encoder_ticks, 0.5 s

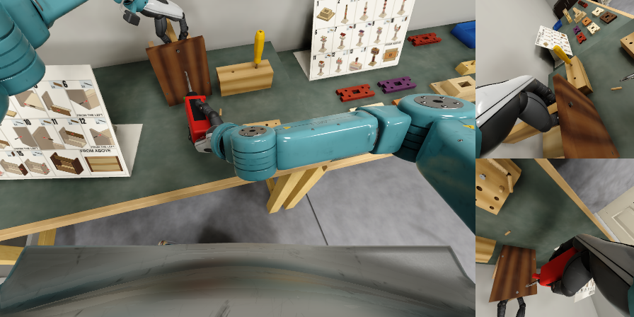R joints 70 17 -95 121 9 -67 -66, 443 83 988, 94 33 -5, -23 53 -82, 32, tips -5 24 121, 22 67 125, 6 75 126. L joints 94 18 -97 33 119 -54 -48, 693 176 991, 5 4 -100, -61 79 0, 11, tips 8 -32 123, 22 -55 124, 3 -61 126. Torso joints 328. Base. Head 0 62. Camera 125 -1 1364, 47 0 -88, 0 -100 0
2844,2241,971,3423,2146,1286,1297,32,-5,24,121,22,67,125,6,75,126,3120,2247,939,2418,3407,1437,1505,11,8,-32,123,22,-55,124,3,-61,126,328,0,0,2048,2048,2755

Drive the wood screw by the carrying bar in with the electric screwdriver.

2845,2239,972,3423,2149,1284,1296,17,8,54,112,20,49,118,5,61,121,3108,2156,927,2179,3524,1332,1298,0,28,-77,96,19,-32,111,5,-41,115,327,0,0,2048,2049,2754
